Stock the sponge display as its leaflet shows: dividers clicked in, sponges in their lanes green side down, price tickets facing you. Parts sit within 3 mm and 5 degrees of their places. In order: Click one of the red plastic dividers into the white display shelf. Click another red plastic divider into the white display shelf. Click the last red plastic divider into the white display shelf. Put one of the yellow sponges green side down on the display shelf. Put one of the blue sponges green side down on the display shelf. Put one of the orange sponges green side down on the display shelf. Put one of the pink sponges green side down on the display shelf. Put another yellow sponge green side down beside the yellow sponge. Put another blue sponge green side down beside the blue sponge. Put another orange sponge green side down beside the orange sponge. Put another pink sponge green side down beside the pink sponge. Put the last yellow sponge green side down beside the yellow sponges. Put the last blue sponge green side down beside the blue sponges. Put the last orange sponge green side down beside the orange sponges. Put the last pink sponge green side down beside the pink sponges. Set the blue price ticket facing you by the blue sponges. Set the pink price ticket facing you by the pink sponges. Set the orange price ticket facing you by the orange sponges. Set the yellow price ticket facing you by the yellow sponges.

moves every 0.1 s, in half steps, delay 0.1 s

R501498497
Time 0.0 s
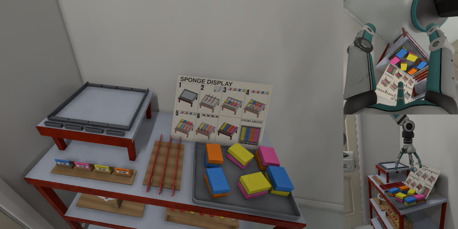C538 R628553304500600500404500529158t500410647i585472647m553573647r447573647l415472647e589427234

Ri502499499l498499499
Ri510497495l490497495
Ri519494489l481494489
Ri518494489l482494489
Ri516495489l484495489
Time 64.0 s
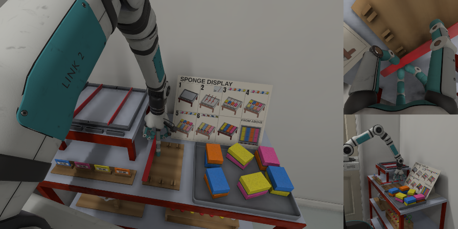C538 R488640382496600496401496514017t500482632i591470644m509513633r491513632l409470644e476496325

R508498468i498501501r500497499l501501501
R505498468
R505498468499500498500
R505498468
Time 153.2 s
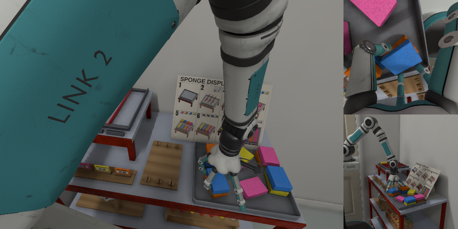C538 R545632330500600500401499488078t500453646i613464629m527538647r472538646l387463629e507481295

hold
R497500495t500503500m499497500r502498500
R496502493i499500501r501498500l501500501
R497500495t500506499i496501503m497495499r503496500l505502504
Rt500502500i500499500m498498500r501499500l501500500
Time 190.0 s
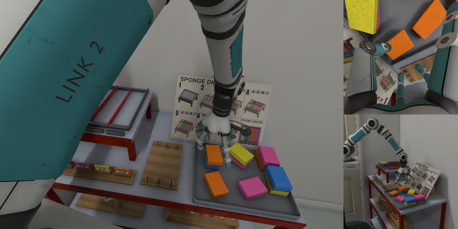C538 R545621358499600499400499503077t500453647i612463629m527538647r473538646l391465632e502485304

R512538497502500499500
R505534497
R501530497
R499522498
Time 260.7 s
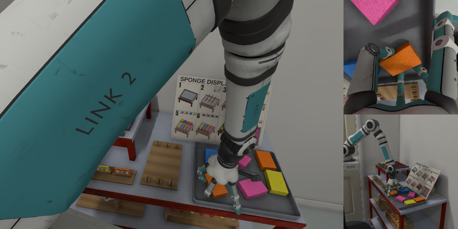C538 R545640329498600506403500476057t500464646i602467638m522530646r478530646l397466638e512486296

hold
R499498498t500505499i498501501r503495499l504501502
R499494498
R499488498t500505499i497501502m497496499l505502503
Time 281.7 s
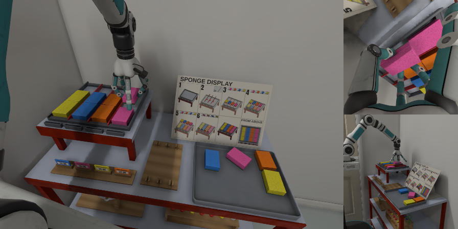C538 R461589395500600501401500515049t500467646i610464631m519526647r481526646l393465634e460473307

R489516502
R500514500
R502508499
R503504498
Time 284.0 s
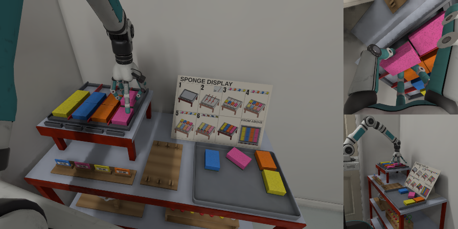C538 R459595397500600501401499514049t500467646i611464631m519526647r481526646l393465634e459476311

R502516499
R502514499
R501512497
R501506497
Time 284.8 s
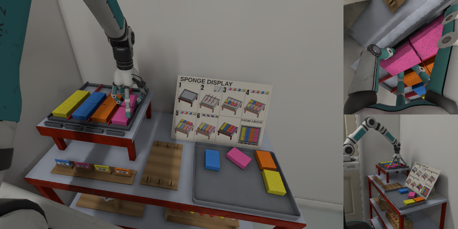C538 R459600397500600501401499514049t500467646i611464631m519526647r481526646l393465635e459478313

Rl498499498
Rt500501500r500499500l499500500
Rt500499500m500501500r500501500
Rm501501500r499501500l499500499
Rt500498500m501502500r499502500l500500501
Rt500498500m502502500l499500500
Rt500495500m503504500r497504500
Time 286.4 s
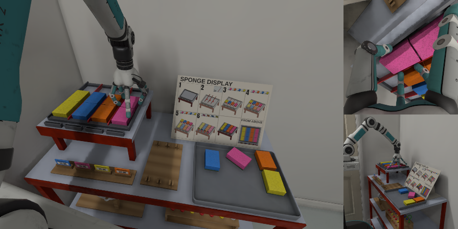C538 R459600397500600501401499514071t500456647i610464632m526536647r475535647l390464632e459478313

Rl497499498
R501492497
R501484497m501500500l497499497
R505474497m500499500
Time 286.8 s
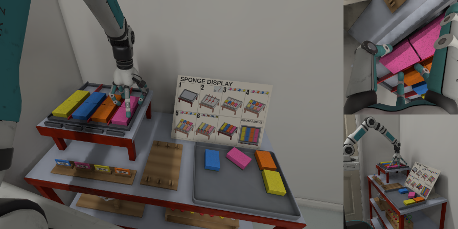C538 R459599397500600501401499514071t500456647i612464630m526536647r475535647l389464630e459478312

R513466491m499499500l499500499
R530468484m499500500r499501500
R550480474
R569492466
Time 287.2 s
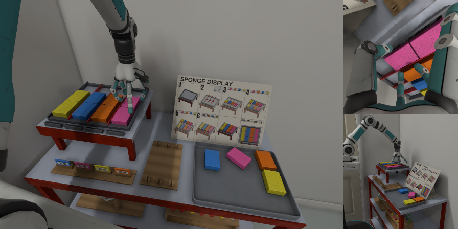C538 R463593395500600502401499514071t500456647i612464630m526536647r474535647l387464629e460475309

R581498462
R587500461
R586502459501502497500
R587504458
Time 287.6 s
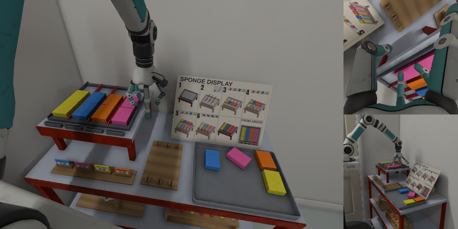C538 R483593386500600502401500515072t500456647i612464630m526536647r474536647l387464629e468471303

R586506459
R586510459
R586512459
R587514461500502500500
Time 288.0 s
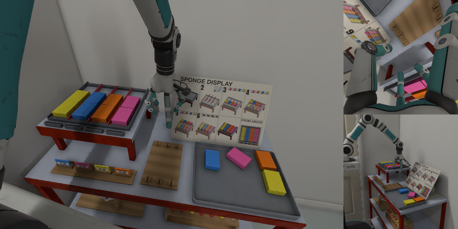C538 R499595379500600502401500515072t500456647i612464630m526536647r474536647l387464629e474470301

R587518458
R585520457
R584520460
R584520460
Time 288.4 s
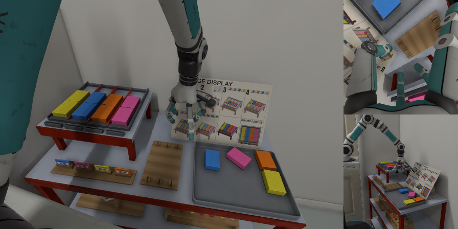C538 R519600370500600502401499516072t500456647i612464630m526536647r474536647l387464629e484472299

R583522459
R582522457
R583520459502502499500
R582520461
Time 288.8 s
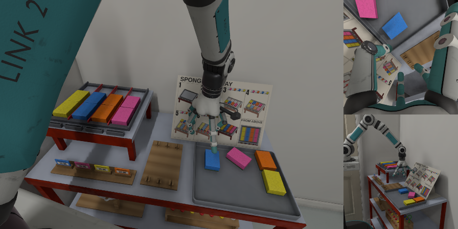C538 R535604362500600502401499516072t500456647i612464630m526536647r474536647l387464629e490474298

R582520461
R581520460
R583522459499502498500
R581522460
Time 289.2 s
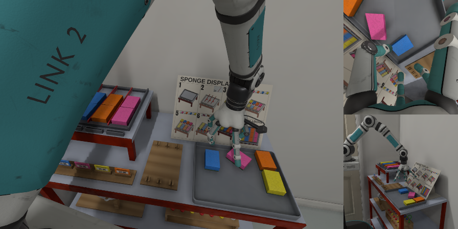C538 R553609354500600502401499517072t500456647i612464630m526536647r474536647l387464629e500478297

R582522461
R582520461
R583522459
R581522460
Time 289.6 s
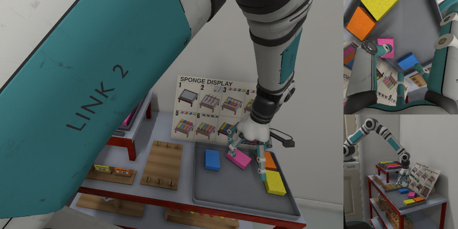C538 R573615345500600502402499517072t500456647i612464630m526536647r474536647l387464629e513486294

R580520461
R575520464502502499500
R570520467
R562522470
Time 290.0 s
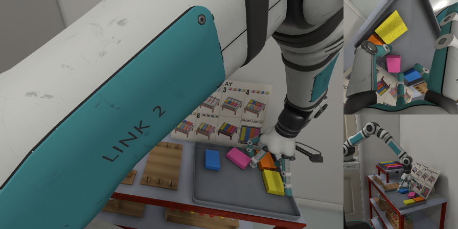C538 R590620337500600503402499518072t500456647i612464630m526536647r474536647l387464629e522495292

R554524473
R541530479
R527536487
R514540493
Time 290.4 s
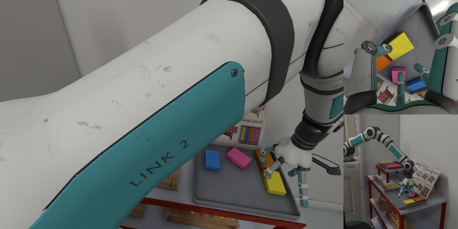C538 R600627333500600503402499518072t500456647i612464630m526536647r474536647l387464629e528503291

R505536497
R499532498
R499526498
R499520498
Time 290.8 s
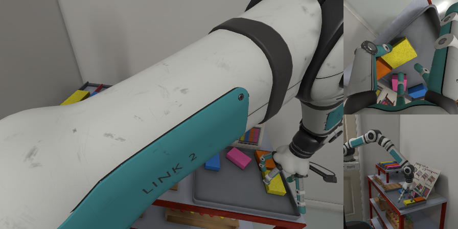C538 R601634333500600503402499518072t500456647i612464630m526536647r474536647l387464629e530508291

R499510498
R497506499
R497502499
hold
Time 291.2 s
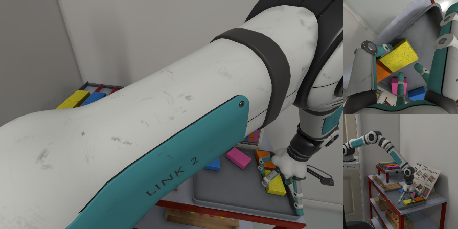C538 R601637333500600503402499518072t500456647i612464630m526536647r474536647l387464629e531510292

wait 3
R496498501
R494496499
R494496499
hold
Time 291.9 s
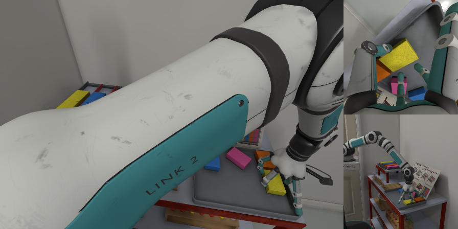C538 R600636333500600503402500518072t500456647i612464630m526536647r474536647l387464629e531510292

hold
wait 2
R494500499
R493502500
R493502500
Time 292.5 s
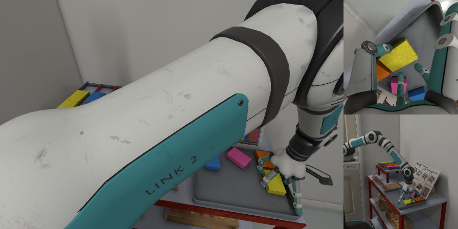C538 R600637333500600503402500518072t500456647i612464630m526536647r474536647l387464629e531510292

R493504500
R490506499
R490510499
R493508500
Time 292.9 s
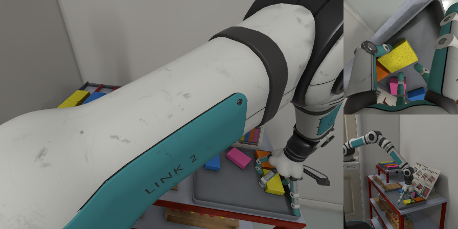C538 R598638333500600503402500518072t500456647i612464630m526536647r474536647l387464629e531510292

R494506499
R494504499
hold
hold
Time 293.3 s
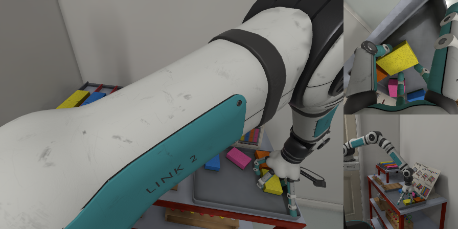C538 R598640333500600503402500518072t500456647i612464630m526536647r474536647l387464629e531511293

Rt500502500i501500499m499498500r501498500
R497498499t500503499r502498499l501500501
Rt500505499i498501502m497496499r503496499l504501504
Rt500502500i501499498m499498500r502498500l500499500
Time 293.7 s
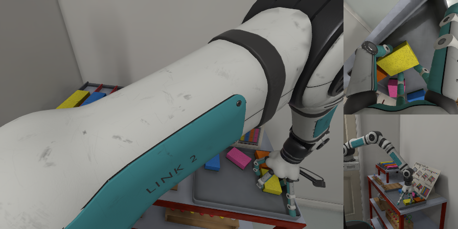C538 R598640333500600503402500518067t500459646i611464631m524534646r475534646l388464630e531511293

Rt500503500i502499498m497496500r502497500l499500499
Rt500498501m501500501r502497501
Rr502497500
Rm501501500r503496500
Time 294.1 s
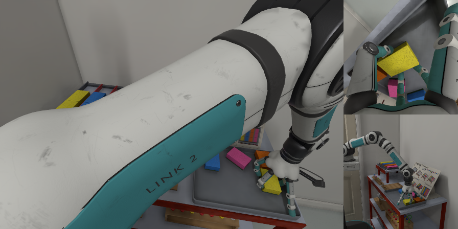C538 R598640333500600503402500518064t500458647i612463630m524533647r478531647l387464629e531511293

Rt500501500m499499500r501498500
Rt500505499m497496499r502498499l501500501
Rt500508498i497501503m495494498r503496498l506501505
Ri493502506l506502505
R499500498t500507498i492503507m496495498r503494498l506502505
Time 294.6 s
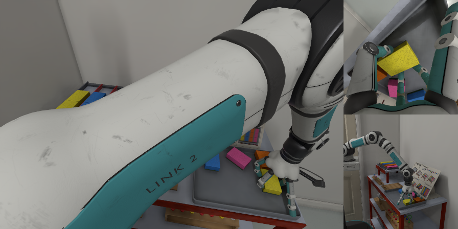C538 R598640333500600503402500518060t500460647i612464630m523531647r479530646l388464630e531511293

Ri493503506l506502505
Ri494502505l506502505
Ri494502504r503495499l506502505
Rl506502504
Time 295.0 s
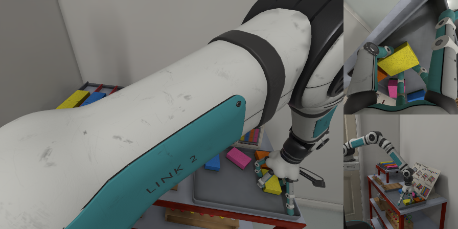C538 R598640333500600503402500518057t500462646i604466637m521530646r480528646l394466635e531511293

R497500499i497501502l506502504
Rt500506499i494502504l506502504
Rl506502504
hold
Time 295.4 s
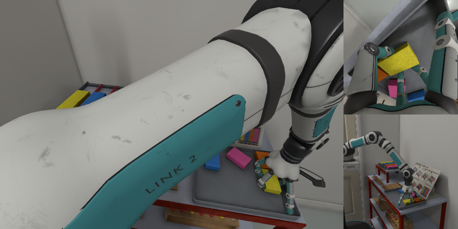C538 R598640333501600503402500518054t500463646i602467638m521529646r480527646l398467638e531511293

Ri494502503m497496499r504495498l507502504
hold
R498498497t500505498i496501502
R498496497i495502503l507502504
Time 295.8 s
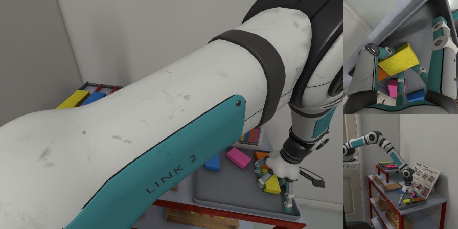C538 R598640334501600503402500518052t500464646i595469642m520528645r481526646l401468639e531511293

R498494497
R497490499i496501502l507502504
R497482499t500504499m498498500r502495499l507502504
R497472499
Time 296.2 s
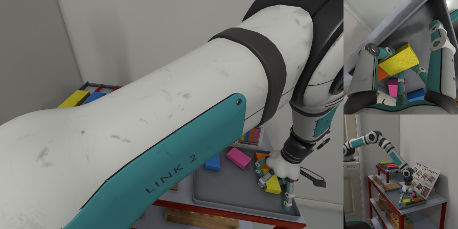C538 R598639333500600503402500518050t500465645i590471645m519526645r482526646l406469643e530509292

R499462498t500504499l504501502
R497454499t500505499r503495498
R489448502
R480446509m499498500r503495498
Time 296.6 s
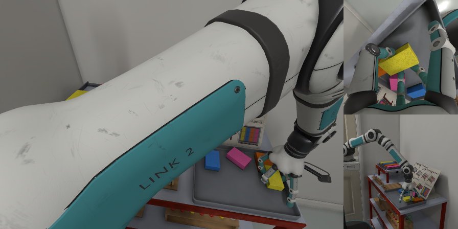C538 R598632333500600503402500518049t500466646i589471645m518526646r482525646l411471645e529505292

R462452516
R446458524
R435464529
R429468531498500501500t500505499m498497499r503494498
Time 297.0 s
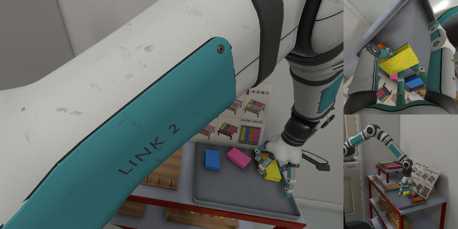C538 R589621338500600503402500518048t500466646i589471645m518526646r482525646l411471645e521494293

R428470532
R429470531
R431468530500498500500
R429468531
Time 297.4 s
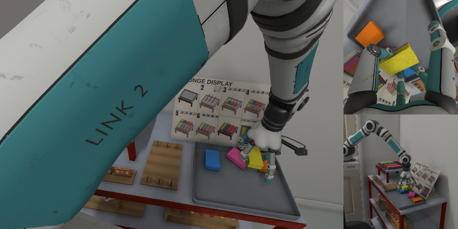C538 R574615345500600502402500518046t500467646i589471645m518526646r483524645l411471645e512485295

R429468531i501500499m499498499r502496499l498500499
R430470533t500504499i503499498m499499500r501498500l496499498
R432470531t500503499i505498497l494499497
R429470531t500502499i507498496m500500501l493498497
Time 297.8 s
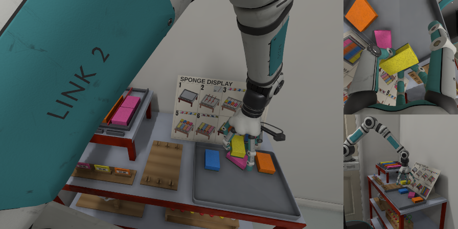C538 R559609352501600502402500518046t500467646i591471644m518526646r483524646l409470644e502479296

R429470531t500501500i508497496r500499500l493498496
R429470531498498501500i508497495m501500500l493497495
R429468531t500501500i508498495l493498495
R429468531t500500499i507498495r500499500l493498495
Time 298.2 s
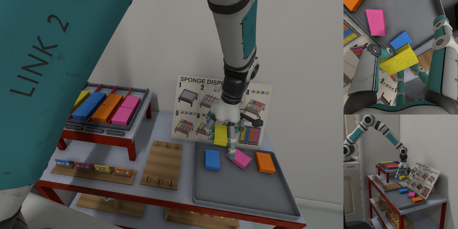C538 R544603359501600501401500517047t500467646i600467639m518526647r482525646l401468640e494474296

R429470531i506498496l494498496
R429472531t499500500i505498496l495498496
R429474531501498502500m500499499r501499499
R429474531t500503500i499500500m498497499r502497499l500499500
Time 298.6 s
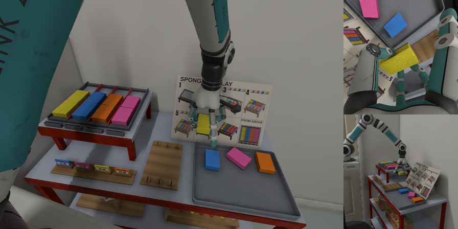C538 R528597366501600501401500517048t500466646i607465634m519526647r482524647l394465635e485470296

R429476534i496501503l504501503
R429480534m499498499l505502504
R429482534m500499500r500499500l503502503
R428484532t500502500i500500501l500501500
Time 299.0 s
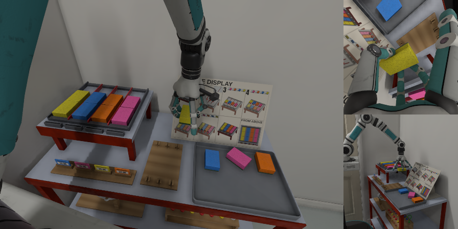C538 R513592373500600501401500516046t500466647i604466636m518525646r483524646l396466637e478469297

R428486532i502500499m501500500l498499499
R428486532t500501500i502500498r500499500l497499498
R428490532498498501500i503499498l497499497
R428494532i503499497l496499496
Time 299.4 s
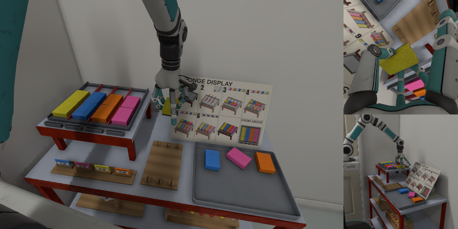C538 R499590380501600501401500516047t500466647i605466636m519526646r483524647l394466636e474469299

R429496534i503499497r500500499
R428496532i502499498l495498495
R428496532
R428498532i502499499m499500500r500499500l494498495
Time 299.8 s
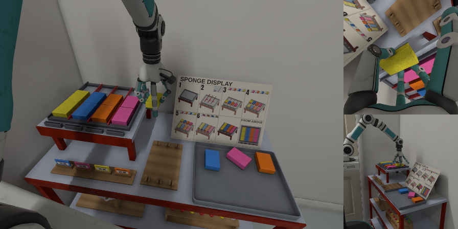C538 R481589388501600500401500515048t500466647i608465633m519526646r483525646l395466636e466471304

R429498534
R428498532
R429498531i501500499
R430496533501498502500m501499500
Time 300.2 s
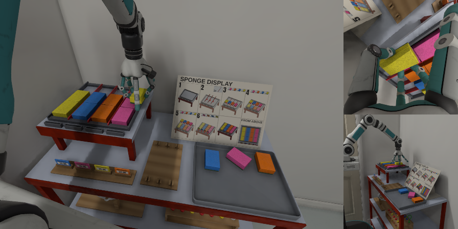C538 R465589396501600500401500515048t500466647i610464632m518526646r482525646l389464631e460474308

R429498534
R426498533
R426498533
R428496532
